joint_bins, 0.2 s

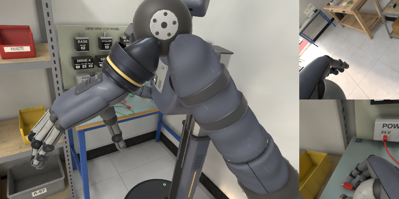R joints -14 20 18 116 3 -57 82, 482 -442 66, 63 22 -74, 32 -95 -1, 14, tips 14 27 124, 15 68 126, 7 43 74, -10 40 66, -21 39 60. L joints 4 83 44 112 88 -102 17, 389 470 442, 0 0 -100, -100 0 0, 96, tips 15 12 123, 21 -106 124, 4 -106 125, -13 -107 122, -28 -104 102. Torso joints 754. Base. Camera 360 731 666, -24 -86 -46, -97 22 9

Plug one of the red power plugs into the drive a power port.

130 126 129 124 125 128 130 37 128 128 128 128 128 128 128 128 128 128 128 128 128 128 128 128 128 128 128 128 128 128 255 128 128 128 128 128 128 128 128 128 128 128 128 128 128 128 128 128 128 128
